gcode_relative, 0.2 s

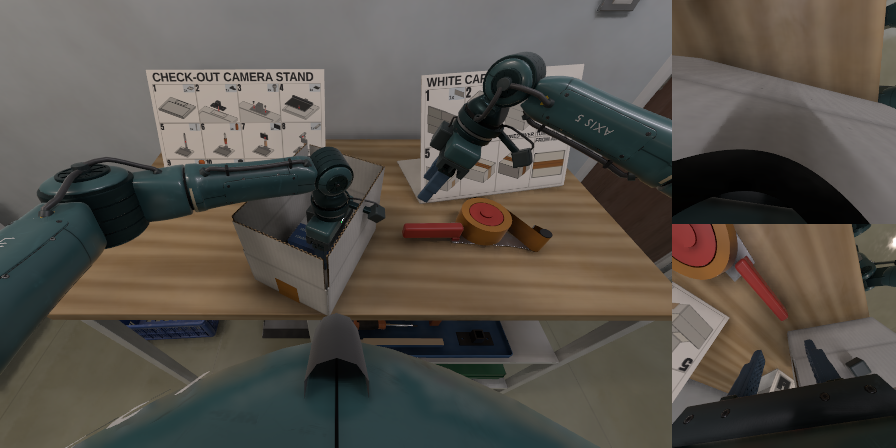R 522 -177 1014, 9 30 -95, -93 37 3, 56. L 469 11 878, 1 1 -100, -90 44 0, 72. Base. Head 0 48. Camera 108 0 1361, 67 0 -74, 0 -100 0

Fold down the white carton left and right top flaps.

T2 G91 G1 X-1.0 Y0.1 Z8.9
